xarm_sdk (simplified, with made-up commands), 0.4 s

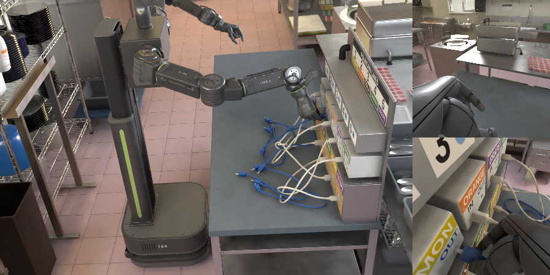R 723 -348 191, 55 32 -77, 0 -93 -38, 5, tips 11 26 105, 13 49 106, 6 38 53, -9 36 47, -19 35 42. L 446 355 228, 42 -50 -76, -77 -64 0, 17, tips 13 -19 104, 13 -60 105, 5 -37 62, -8 -34 56, -18 -33 50. Base. Camera 412 -1928 1178, -7 83 -55, 100 2 -9
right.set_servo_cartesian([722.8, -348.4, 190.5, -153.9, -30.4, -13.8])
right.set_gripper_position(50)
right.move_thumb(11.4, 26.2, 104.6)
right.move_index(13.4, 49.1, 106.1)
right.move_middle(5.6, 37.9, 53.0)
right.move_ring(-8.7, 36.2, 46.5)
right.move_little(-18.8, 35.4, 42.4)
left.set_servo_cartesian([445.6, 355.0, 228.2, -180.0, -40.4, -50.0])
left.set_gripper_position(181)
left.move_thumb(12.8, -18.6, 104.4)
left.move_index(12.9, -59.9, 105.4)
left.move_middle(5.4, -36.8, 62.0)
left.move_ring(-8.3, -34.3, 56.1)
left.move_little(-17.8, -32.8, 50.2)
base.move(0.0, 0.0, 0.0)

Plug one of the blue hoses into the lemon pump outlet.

right.set_servo_cartesian([722.4, -347.6, 196.9, -152.3, -35.6, -16.8])
right.set_gripper_position(0)
right.move_thumb(18.4, 56.2, 91.6)
right.move_index(19.2, 19.7, 90.6)
right.move_middle(5.5, 37.9, 52.9)
right.move_ring(-8.8, 36.4, 46.3)
right.move_little(-18.6, 35.4, 42.4)
left.set_servo_cartesian([445.6, 355.1, 228.2, -179.9, -40.3, -50.0])
left.move_thumb(12.7, -18.8, 104.3)
left.move_index(12.7, -59.0, 105.4)
left.move_middle(5.3, -36.9, 61.9)
left.move_ring(-8.3, -34.2, 56.2)
left.move_little(-17.7, -32.8, 51.0)
